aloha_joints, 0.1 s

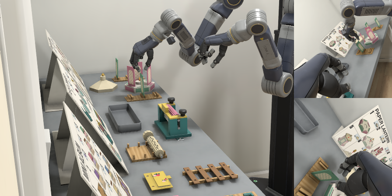R joints 18 38 -40 99 -11 -105 23, 530 -220 132, -7 -32 -95, 97 -24 1, 16, tips 15 31 125, 24 62 126, 6 63 126, -10 41 66, -21 39 59. L joints 12 29 5 114 57 -110 -39, 442 131 210, 17 -30 -94, -47 81 -34, 16, tips 15 -31 125, 23 -63 126, 7 -62 125, -10 -40 66, -21 -39 59. Torso joints 568. Base. Camera 1459 1535 630, -45 -84 -30, -87 48 -4
[0.211, 0.508, 0.084, 1.982, 0.998, -1.915, -0.689, 0.17, 0.015, -0.031, 0.125, 0.023, -0.063, 0.126, 0.007, -0.062, 0.125, -0.010, -0.040, 0.066, -0.021, -0.039, 0.059, 0.322, 0.660, -0.697, 1.730, -0.191, -1.833, 0.393, 0.17, 0.015, 0.031, 0.125, 0.024, 0.062, 0.126, 0.006, 0.063, 0.126, -0.010, 0.041, 0.066, -0.021, 0.039, 0.059, 0.568, 0.000, 0.000, 0.000]

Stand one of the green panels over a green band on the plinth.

[0.211, 0.508, 0.084, 1.983, 0.998, -1.915, -0.688, 0.17, 0.015, -0.031, 0.125, 0.024, -0.063, 0.126, 0.007, -0.063, 0.125, -0.010, -0.040, 0.066, -0.021, -0.039, 0.059, 0.291, 0.667, -0.696, 1.697, -0.208, -1.848, 0.441, 0.17, 0.015, 0.031, 0.125, 0.024, 0.062, 0.126, 0.006, 0.063, 0.126, -0.010, 0.041, 0.066, -0.021, 0.039, 0.059, 0.568, 0.000, 0.000, 0.000]
